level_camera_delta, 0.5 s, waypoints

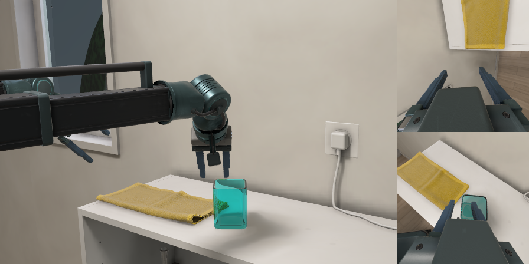R 27 287 1001, 5 78 62, 100 0 -8, 41. L -288 269 1242, 45 71 55, -44 71 -55, 80. Camera 1362, -1 19 98, 100 3 0

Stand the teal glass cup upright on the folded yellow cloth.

R501548507444499504500 L500500500500500500500
